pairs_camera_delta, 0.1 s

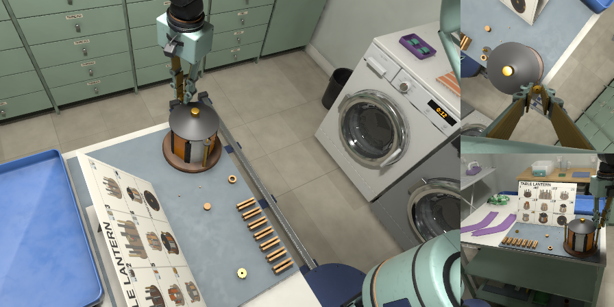R -143 -185 926, -15 55 82, -83 -52 20, 22. Camera 1686, 15 -56 -82

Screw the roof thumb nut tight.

position x=+0 y=+2 z=-1 rotation rx=-3.0 ry=+11.1 rz=+16.3 grip=-4
